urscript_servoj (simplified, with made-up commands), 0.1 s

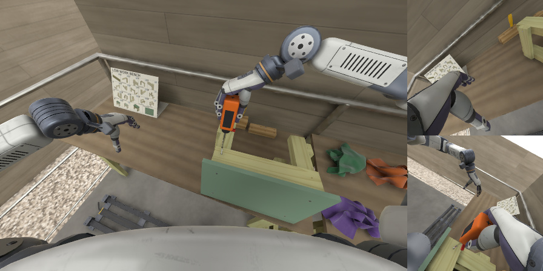R joints 102 51 -90 112 124 -59 -13, 433 -76 469, -22 13 -97, 27 96 7, 37, tips 13 18 128, 21 71 128, 2 70 130, -10 43 56, -22 41 51. L joints 29 79 -29 133 63 -67 37, 444 291 348, 0 0 -100, -97 26 0, 96, tips 15 13 123, 21 -106 124, 4 -106 126, -12 -107 121, -28 -105 102. Torso joints 819. Base. Head 0 52. Camera 125 0 764, 62 0 -79, 0 -100 0
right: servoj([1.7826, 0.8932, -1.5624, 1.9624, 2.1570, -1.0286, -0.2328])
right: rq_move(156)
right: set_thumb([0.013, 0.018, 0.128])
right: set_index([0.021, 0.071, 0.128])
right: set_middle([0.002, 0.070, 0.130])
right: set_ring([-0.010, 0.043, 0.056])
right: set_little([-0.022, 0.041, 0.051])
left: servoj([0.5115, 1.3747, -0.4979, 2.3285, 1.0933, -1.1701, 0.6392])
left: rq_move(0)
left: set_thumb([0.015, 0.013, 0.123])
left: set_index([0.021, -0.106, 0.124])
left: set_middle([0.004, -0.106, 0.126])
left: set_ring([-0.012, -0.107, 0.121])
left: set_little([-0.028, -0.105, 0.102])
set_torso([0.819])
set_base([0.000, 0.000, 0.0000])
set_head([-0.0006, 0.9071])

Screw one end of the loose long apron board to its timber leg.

right: servoj([1.7914, 0.8880, -1.5556, 1.9565, 2.1641, -1.0433, -0.2249])
right: rq_move(196)
right: set_thumb([0.014, 0.036, 0.126])
right: set_index([0.021, 0.062, 0.127])
right: set_middle([0.003, 0.059, 0.127])
right: set_ring([-0.011, 0.043, 0.056])
left: servoj([0.5113, 1.3766, -0.4970, 2.3294, 1.0948, -1.1695, 0.6395])
set_base([0.000, 0.000, -0.0001])
set_head([-0.0029, 0.9071])
